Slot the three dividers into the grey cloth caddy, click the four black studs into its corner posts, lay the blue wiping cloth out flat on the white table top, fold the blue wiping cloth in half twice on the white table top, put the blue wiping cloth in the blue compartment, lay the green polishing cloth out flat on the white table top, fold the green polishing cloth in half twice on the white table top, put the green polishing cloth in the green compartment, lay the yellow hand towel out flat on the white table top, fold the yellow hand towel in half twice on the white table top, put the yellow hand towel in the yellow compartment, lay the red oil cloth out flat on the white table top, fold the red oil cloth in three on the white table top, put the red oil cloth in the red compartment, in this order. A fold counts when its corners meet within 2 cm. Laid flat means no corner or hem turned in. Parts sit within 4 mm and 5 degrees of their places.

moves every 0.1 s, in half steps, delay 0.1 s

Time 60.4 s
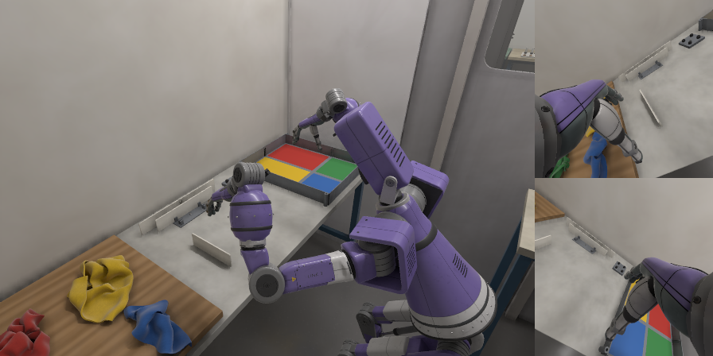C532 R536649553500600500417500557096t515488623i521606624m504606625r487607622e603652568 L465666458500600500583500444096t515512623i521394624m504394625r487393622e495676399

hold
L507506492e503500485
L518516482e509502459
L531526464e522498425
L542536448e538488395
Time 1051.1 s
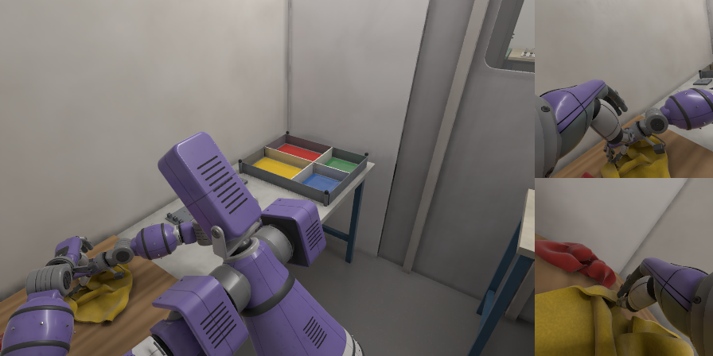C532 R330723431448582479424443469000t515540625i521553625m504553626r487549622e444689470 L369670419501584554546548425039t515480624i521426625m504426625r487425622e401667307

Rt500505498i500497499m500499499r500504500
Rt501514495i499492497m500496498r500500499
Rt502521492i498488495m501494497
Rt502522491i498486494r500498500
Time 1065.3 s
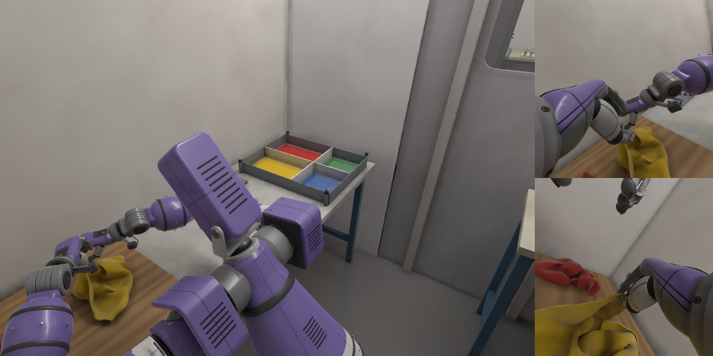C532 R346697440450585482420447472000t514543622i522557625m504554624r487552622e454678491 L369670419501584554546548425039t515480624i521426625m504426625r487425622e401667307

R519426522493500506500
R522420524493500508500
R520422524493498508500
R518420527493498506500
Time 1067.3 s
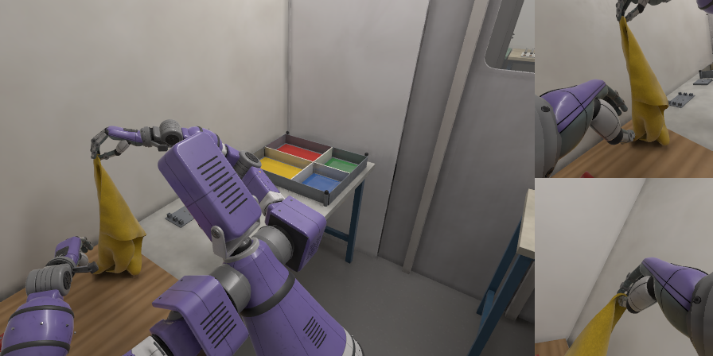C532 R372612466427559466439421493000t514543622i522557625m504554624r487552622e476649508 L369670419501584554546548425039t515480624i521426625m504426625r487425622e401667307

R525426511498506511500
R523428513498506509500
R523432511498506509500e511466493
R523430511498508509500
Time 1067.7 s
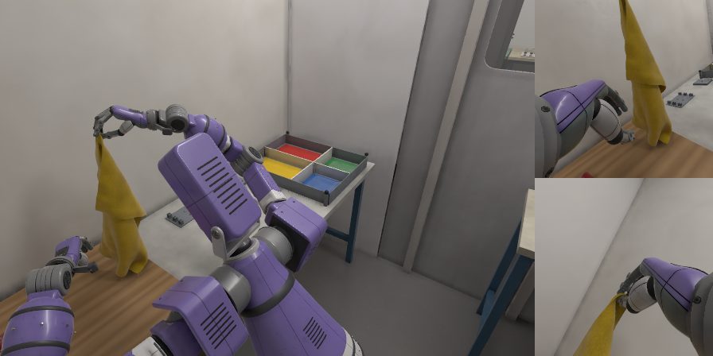C532 R377596468421553469445417497000t514543622i522557625m504554624r487552622e478643507 L369670419501584554546548425039t515480624i521426625m504426625r487425622e401667308

R523432511498506509500
R519442512497504507500
R512458510499504504500
R505478505
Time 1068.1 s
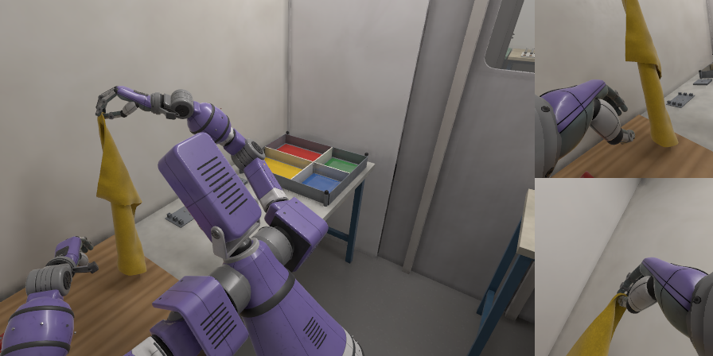C532 R381582471417548471449414500000t514543622i522557625m504554624r487552622e480636505 L369670419501584554546548425039t515480624i521426625m504426625r487425622e401667307

R502492502500502502500
hold
hold
hold
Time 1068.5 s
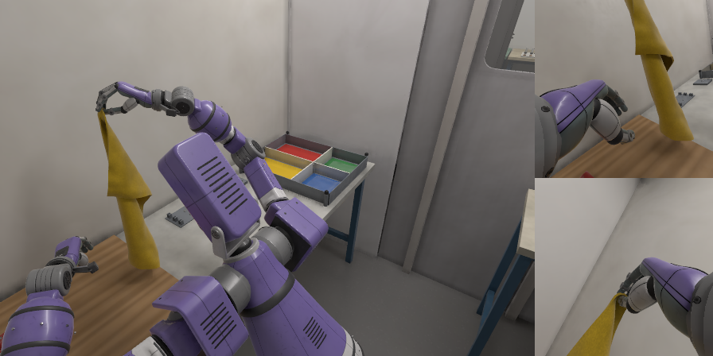C532 R382580471417548472450413501000t514543622i522557625m504554624r487552622e480635504 L369670419501584554546548425039t515480624i521426625m504426625r487425622e401667307

hold
hold
hold
hold
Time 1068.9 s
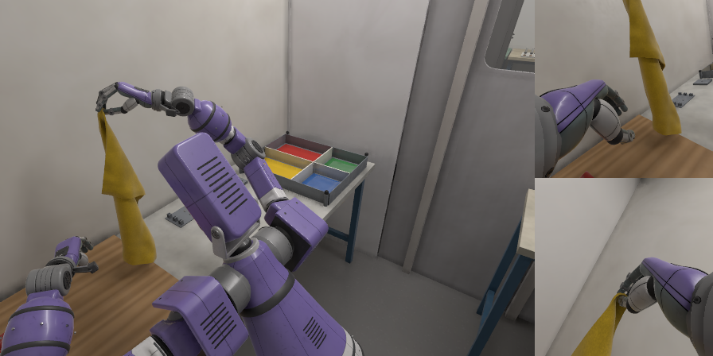C532 R382580471417548472450413501000t514543622i522557625m504554624r487552622e480635504 L369670419501584554546548425039t515480624i521426625m504426625r487425622e401667307

hold
hold
hold
hold
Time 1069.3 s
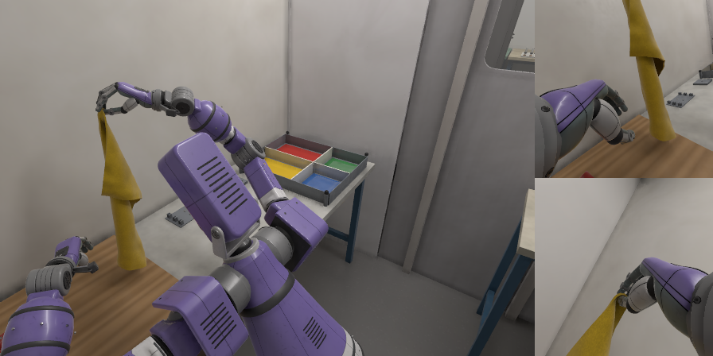C532 R382581471417548472450413501000t514543622i522557625m504554624r487552622e480635504 L369670419501584554546548425039t515480624i521426625m504426625r487425622e401667307

hold
hold
hold
hold
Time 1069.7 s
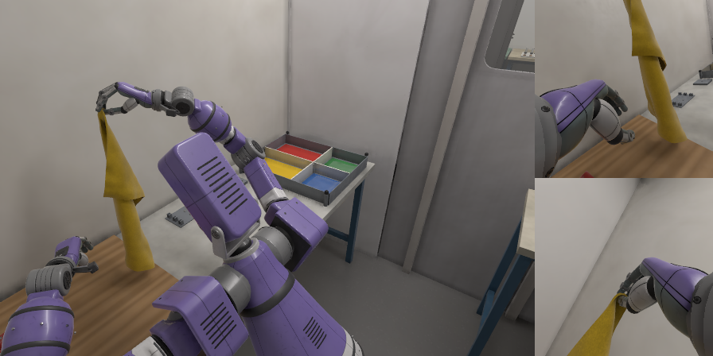C532 R382581471417548472450413501000t514543622i522557625m504554624r487552622e480635504 L369670419501584554546548425039t515480624i521426625m504426625r487425622e401667307

hold
hold
hold
hold
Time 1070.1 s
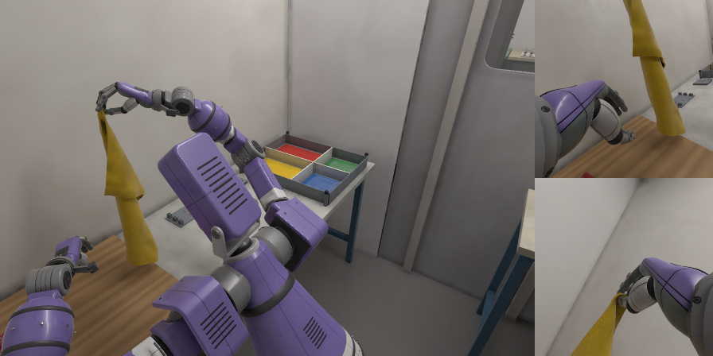C532 R382581471417548472450413501000t514543622i522557625m504554624r487552622e480635504 L369670419501584554546548425039t515480624i521426625m504426625r487425622e401667307

B499499500
B498498500
B496495500
B493491500
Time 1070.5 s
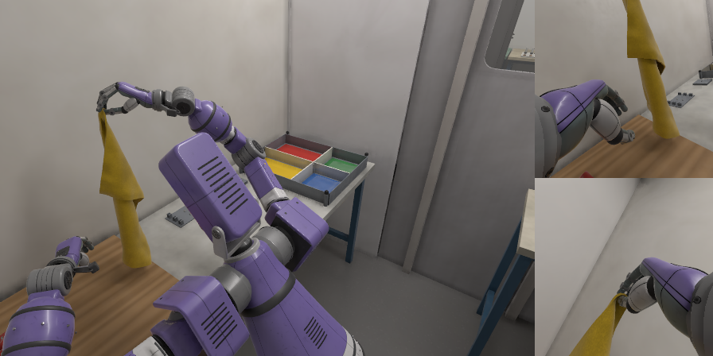C532 R382581472417548472450413501000t514543622i522557625m504554624r487552622e480635504 L370670419501584554546548425039t515480624i521426625m504426625r487425622e401667308

B491487500
B489484500
B486481500
B484477500
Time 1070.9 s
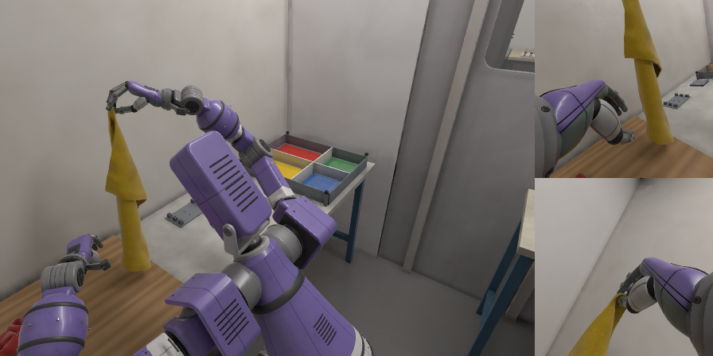C532 R389581474417548472450413501000t514543622i522557625m504554624r487552622e486635506 L377670421501584554546548425039t515480624i521426625m504426625r487425622e407667309

B482475500
R502500502 B480472500
B479471500
B477468500
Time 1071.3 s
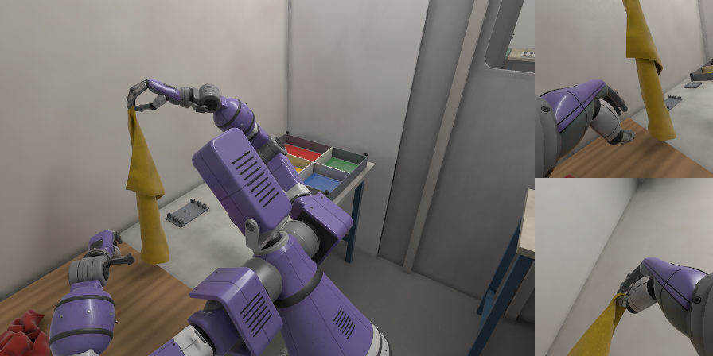C532 R403581478417548472450413501000t514543622i522557625m504554624r487552622e499635510 L390670426501584554546548425039t515480624i521426625m504426625r487425622e420667314

B476466500
B475465500
B474463500
B472462500
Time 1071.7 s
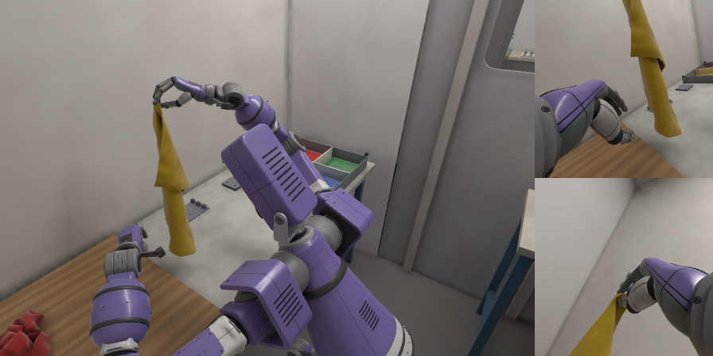C532 R420581484417548472450413501000t514543622i522557625m504554624r487552622e516635516 L408670431501584554546548425039t515480624i521426625m504426625r487425622e437667319

B472462500
B472462500
B472461500
B472461500
